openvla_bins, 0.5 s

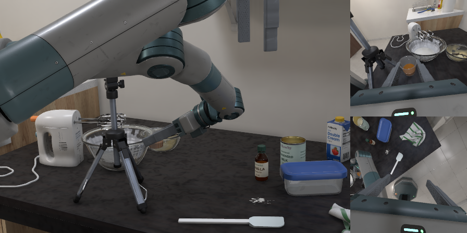R 161 -151 1108, 4 96 27, 24 25 -94, 128. L -62 61 1571, -78 37 51, 44 -26 86, 52. Camera 620, -4 -96 -27

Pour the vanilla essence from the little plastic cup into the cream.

128 128 128 128 128 128 255 118 106 154 120 125 110 99
